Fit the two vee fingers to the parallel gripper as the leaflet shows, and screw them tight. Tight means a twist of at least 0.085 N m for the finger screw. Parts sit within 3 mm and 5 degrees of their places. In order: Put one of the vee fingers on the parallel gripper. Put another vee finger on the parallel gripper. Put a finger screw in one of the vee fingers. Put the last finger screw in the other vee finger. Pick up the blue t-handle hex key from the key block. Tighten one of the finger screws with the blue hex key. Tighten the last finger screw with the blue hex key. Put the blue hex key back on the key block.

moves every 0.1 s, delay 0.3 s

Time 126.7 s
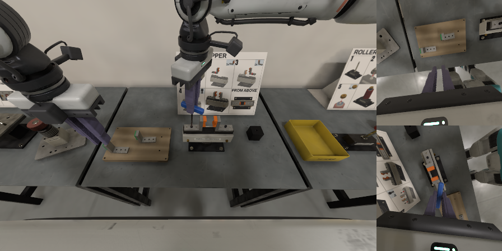C552 R503575328500600501449501414015e572503297 L437578298499600500600501498016e372527265 E500552

hold
hold
R500500500499512500500
R500500500499521500500
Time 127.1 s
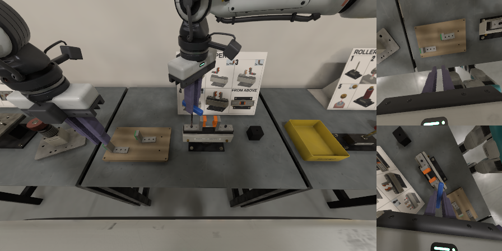C552 R503575328500600501434501425015e572501297 L437578298499600500600501498016e372526265 E500552

R500500499500515500500
hold
R501500499500501500500
hold
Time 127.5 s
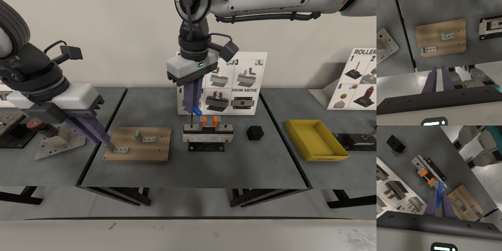C552 R503575328500600500421500439015e571500296 L437578298499600500600501498016e372526265 E500552

hold
R500500500499512499500
R500500500499521499500
R500500499499516500500
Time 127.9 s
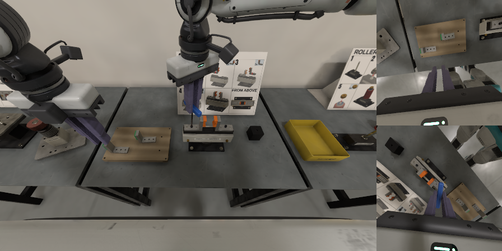C552 R503575328500600501420500440015e572500296 L437578298499600500600501498016e372526265 E500552

hold
hold
hold
R500500500499511500500
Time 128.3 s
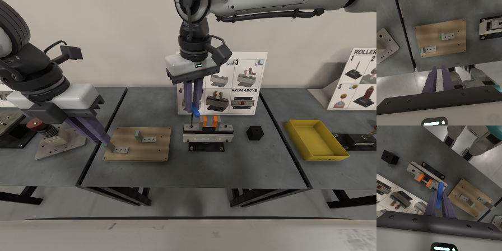C552 R503575328500600501409500459015e571499296 L437578298499600500600501498016e372526265 E500552

R500500499499521500500
R500500499500516500500
hold
hold
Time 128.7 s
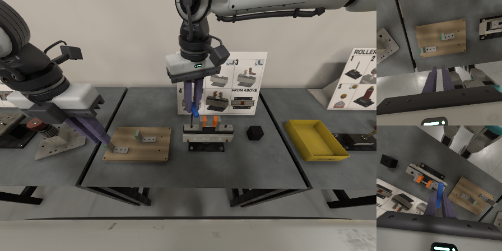C552 R503575328500600500405500469015e571499296 L437578298499600500600501498016e372526265 E500552

hold
R500500500499512500500
R500500500499521500500
R500500500499516499500
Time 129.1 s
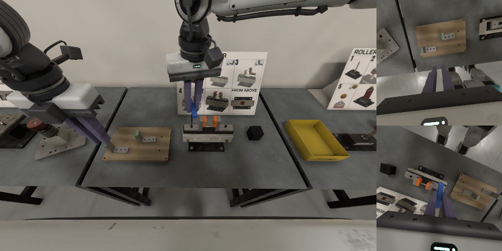C552 R503575328500600501402500478015e571498295 L437578298499600500600501498016e372526265 E500552

hold
hold
hold
hold
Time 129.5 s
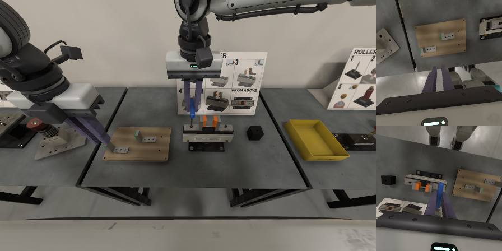C552 R503575328500600500400500499015e570497295 L437578298499600500600501498016e372526265 E500552

R500500499500511500500
R500500499500521500500e498492496
R500500499500516500500
hold
hold
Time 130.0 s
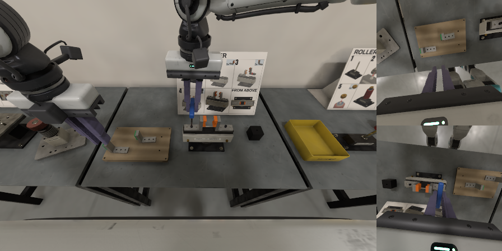C552 R503575328500600500401500515015e569495294 L437578298499600500600501498016e372526265 E500552

R500500500499511500500
R500500500499521500500
R500500500500516500500
R500500499500506500500
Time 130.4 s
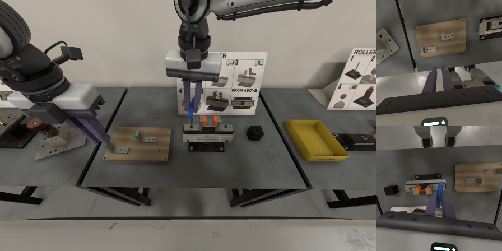C552 R503575327500600500402500522015e569495294 L437578298499600500600501498016e372527265 E500552

hold
hold
R500500500499511500500
R500500500499521500500
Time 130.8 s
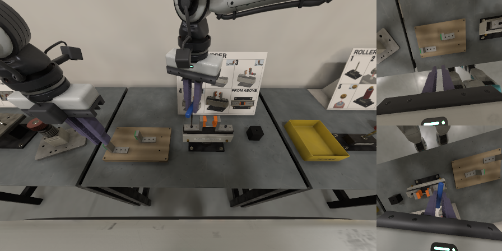C552 R503575327500600501408500540015e569493293 L437578298499600500600501498016e372527265 E500552

R500500499500516500500
hold
hold
R500500500499500500500
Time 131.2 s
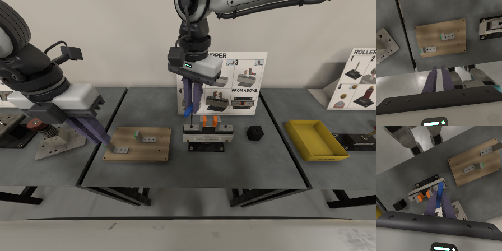C552 R503575327500600500418500558015e568492292 L437578298499600500600501498016e372527265 E500552

hold
hold
R500500499500511500500
R500500499500521500500
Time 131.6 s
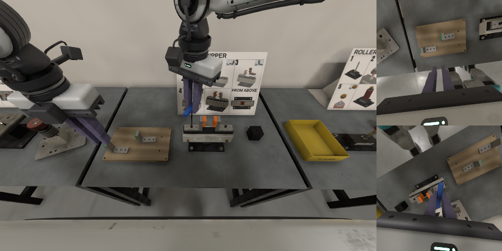C552 R503575327500600500419500558015e568492292 L437578298499600500600501498016e372527265 E500552

R500500500499516500500
hold
hold
R500500499500500500500
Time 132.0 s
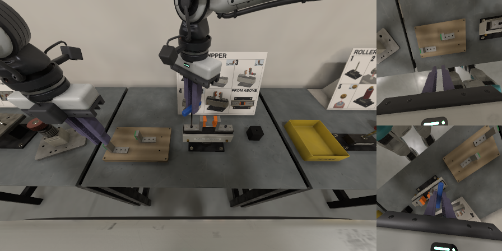C552 R503575327500600500432500573015e567491292 L437578298499600500600501498016e372527265 E500552

hold
hold
R500500500499512500500
R500500500500521500500
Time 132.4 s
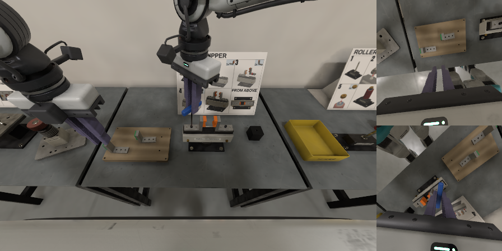C552 R503575327500600500432500574015e567491292 L437578298499600500600501498016e372526265 E500552

R500500500500515500500
hold
R501500500500501500500
hold
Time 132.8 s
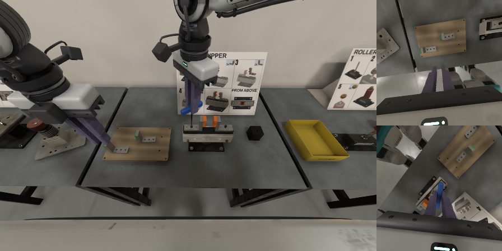C552 R503575327500600500447500585015e566490291 L437578298499600500600501498016e372526265 E500552

hold
R500500500500512500500
R500500500500522499500
R500500500500516499500
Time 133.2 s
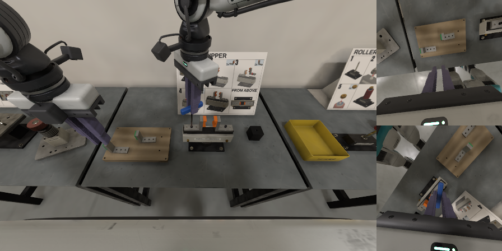C552 R503575327500600500449500586015e567489291 L437578298499600500600501498016e372527265 E500552

hold
hold
R501500500500511500500
R501500500500521500500
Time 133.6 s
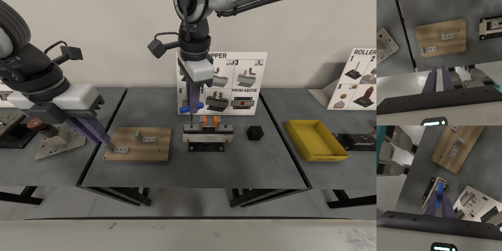C552 R503575327500600500468500595015e565488290 L437578298499600500600501498016e372527265 E500552

R500500500500516499500e494494495
hold
hold
hold
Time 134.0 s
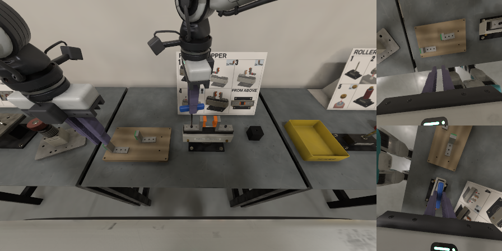C552 R503575327499600500487500599015e565487289 L437578298499600500600501498016e372526265 E500552

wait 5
R501498500
R501496500
R501495500
R500494499
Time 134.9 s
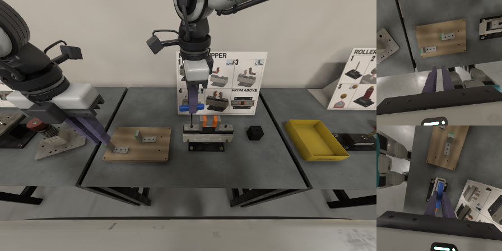C552 R503575327500600500488500599015e564486288 L437578298499600500600501498016e372526265 E500552

R499497499
R499499500500498500500
R500500501500490500500
R500500500500478500500
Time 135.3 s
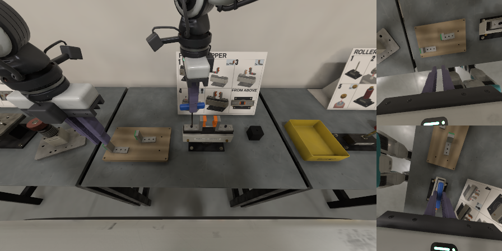C552 R504573327500600500488500599015e564485288 L437578298499600500600501498016e372526265 E500552

R500500500500465500500
R500500500500455500500
R500500500500450500500
R500500500500449500500
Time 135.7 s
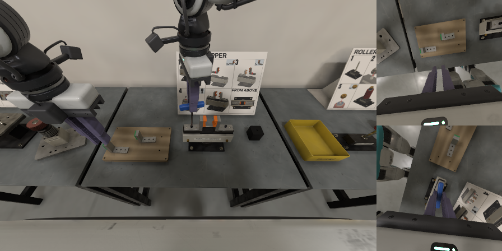C552 R503573327501600500472500596015e565487289 L437578298499600500600501498016e372526265 E500552

R500500500500449500500
R500500500500449500500e505510506
R500500500500450500500
R500500500500450500500
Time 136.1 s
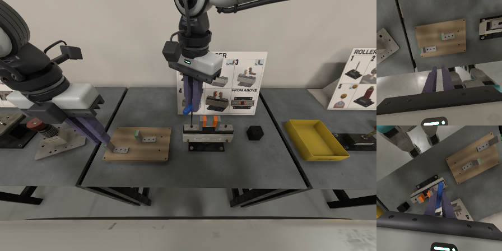C552 R503573327500600500411500545015e569493293 L437578298499600500600501498016e372526265 E500552

R500500500500449500500
R500500500500449500500
R500500500500449500500
R500500500500449499500e501508504
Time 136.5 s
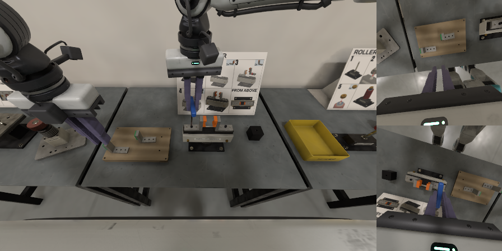C552 R503573328500600501404500471015e571498296 L437578298499600500600501498016e372527265 E500552

R500500500500449499500
R499500500500449500500
R500500500500449500500
R500500500500449500500
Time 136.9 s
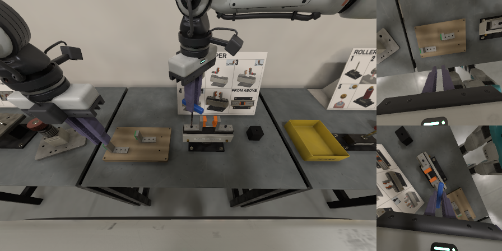C552 R503573328500600501444501417015e572502297 L437578298499600500600501498016e372527265 E500552

R500500500500449500500e500507502
R500500500500449499500
R500500500500449499500
R500500500500451500500
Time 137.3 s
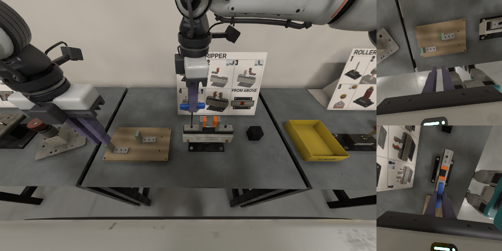C552 R503573327500600501527501404015e573507299 L437578298499600500600501498016e372527265 E500552

R501500500500460500500
R501500500500471500500
R500500500500485499500
R499500500500495499500
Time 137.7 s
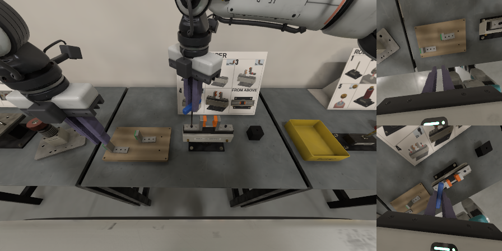C552 R503573327499600501585501447015e573510300 L437578298499600500600501498016e372526265 E500552

R499500500500499500500
hold
hold
hold
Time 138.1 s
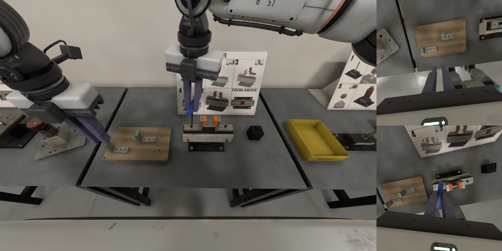C552 R503573327500600501594500465015e573511300 L437578298499600500600501498016e372526265 E500552

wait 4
R500501500
R500503500
R500504500
R500504500
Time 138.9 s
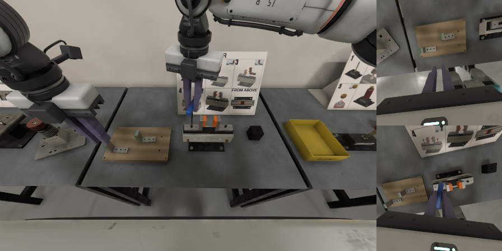C552 R503573327500600501594500465015e573511300 L437578298499600500600501498016e372526265 E500552

R500503500
R500502500
hold
hold
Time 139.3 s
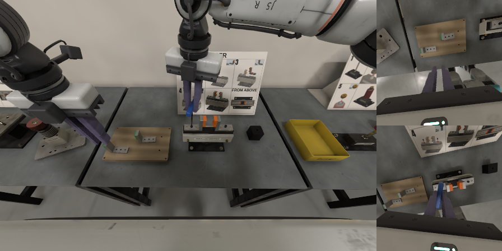C552 R503574327500600501594500465015e573512300 L437578298499600500600501498016e372526265 E500552

R500501499500511500500e500495499
R500501500500521500500
R500501500500516500500
R500501500499506500500
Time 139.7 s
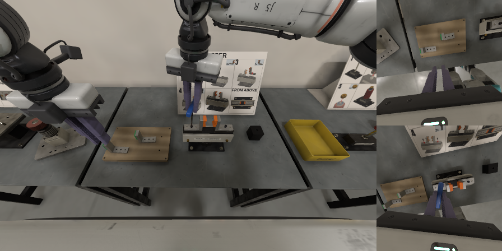C552 R503575327500600501593500463015e573512301 L437578298499600500600501498016e372526265 E500552

hold
hold
R500501499500511500500
R500501499500521500500
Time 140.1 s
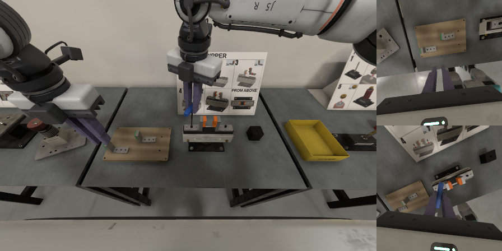C552 R503575327500600500584500446015e573510300 L437578298499600500600501498016e372527265 E500552

R500501500500516500500
hold
hold
R500501500499511500500
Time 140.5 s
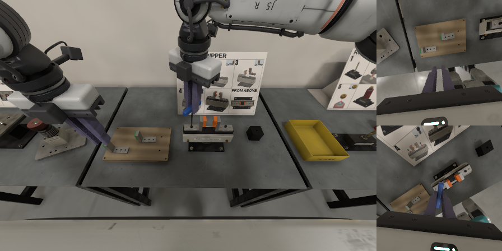C552 R503575327500600501573501431015e573510300 L437578298499600500600501498016e372527265 E500552

R500501500500521500500
R500501499500516500500
hold
R500501500
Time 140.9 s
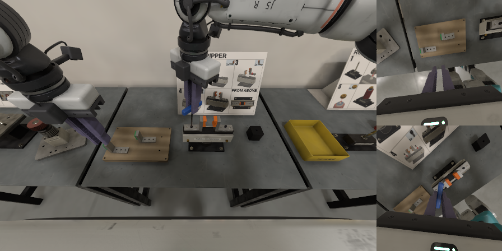C552 R503575327500600501559500419015e573509300 L437578298499600500600501498016e372527265 E500552

hold
R500501500500501500500
R500501500500511500500
R500501500500520501500
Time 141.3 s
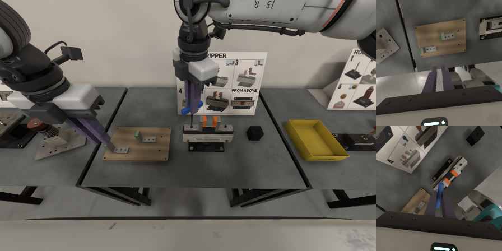C552 R503575327500600501555501416015e573509300 L437578298499600500600501498016e372527265 E500552

R500501500500515500500
hold
R500501500499501500500
hold
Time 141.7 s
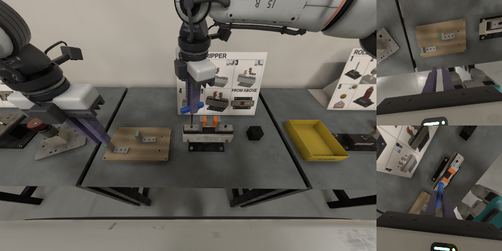C552 R503575327500600501538501408015e573509300 L437578298499600500600501498016e372527265 E500552

hold
R500501500500511500500
R500501499500521500500
R500501500500515500500
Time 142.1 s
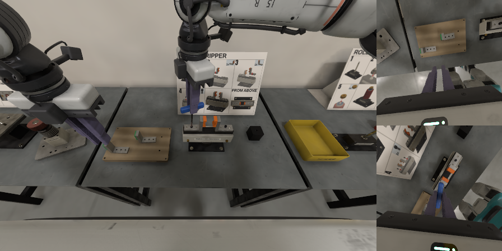C552 R503575327500600501536500407015e573508300 L437578298499600500600501498016e372527265 E500552

R500501500500505500500e500496498
hold
hold
R500501500500511500500
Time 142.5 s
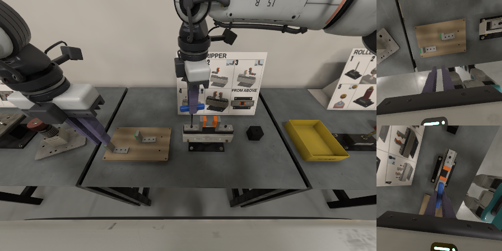C552 R503575327500600501516501401015e573507299 L437578298499600500600501498016e372527265 E500552

R500501500500521500500
R500501500500515500500
R500501500500505500500
hold
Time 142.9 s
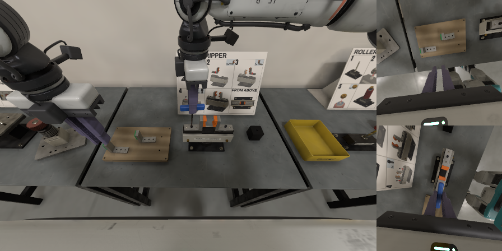C552 R503575327500600501505501400015e573506299 L437578298499600500600501498016e372526265 E500552

hold
R500501500499511500500
R500501500499521500500
R500501500500516500500
